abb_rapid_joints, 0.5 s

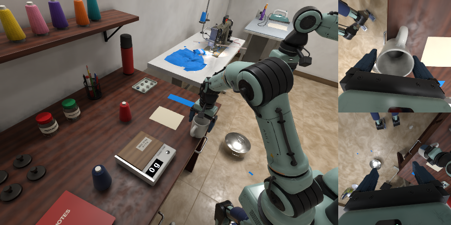R joints -39 21 12 76 -23 94 50, 295 40 327, 0 0 -100, 0 100 0, 94. L joints 7 17 3 109 -27 48 -38, 349 252 67, 0 -1 -100, 77 64 0, 94. Torso joints 292. Camera -158 594 662, 69 -24 -68, -24 -97 9
T_ROB_R: MoveAbsJ [-39.3,21.1,12.3,76.3,-23.1,93.8,50.4], vmax, fine, tool0;
T_ROB_R: g_MoveTo 94.0;
T_ROB_L: MoveAbsJ [6.6,16.9,2.7,109.0,-27.1,47.6,-38.2], vmax, fine, tool0;
T_ROB_L: g_MoveTo 94.0;
Set_torso [291.9];

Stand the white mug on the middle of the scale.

T_ROB_L: MoveAbsJ [6.7,17.3,2.5,109.2,-27.4,46.8,-37.9], vmax, fine, tool0;
